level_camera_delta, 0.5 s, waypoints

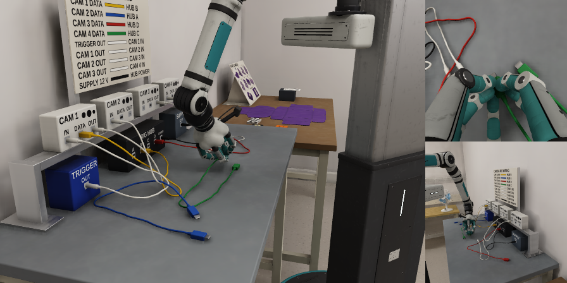R 30 357 1069, 34 75 56, -40 66 -64, 19, tips 0 -13 144, 10 -3 143, 15 12 145, -15 12 145, -10 -3 143. Base. Camera 401, 0 29 96, 100 0 0

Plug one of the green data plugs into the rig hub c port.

R466455511503453499482t500509494i487504491m485488489r515488490l514504491 B500500500
